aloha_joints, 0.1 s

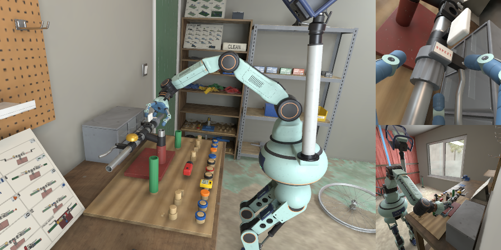R joints 2 43 72 65 71 -34, 619 191 1029, 9 85 -52, 99 -5 9, 78, tips 0 -54 146, 39 24 145, -36 21 146. Torso joints 267. Base. Camera 267 1244 1410, 16 -93 -34, -98 -18 5
[0.036, 0.744, 1.259, 1.134, 1.231, -0.592, 0.55, 0.000, -0.054, 0.146, 0.039, 0.024, 0.145, -0.036, 0.021, 0.146, 0.267, 0.000, 0.000, 0.000]

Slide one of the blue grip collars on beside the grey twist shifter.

[0.059, 0.727, 1.256, 1.113, 1.258, -0.577, 0.49, 0.000, -0.048, 0.146, 0.034, 0.020, 0.146, -0.031, 0.018, 0.146, 0.267, 0.000, 0.000, 0.000]
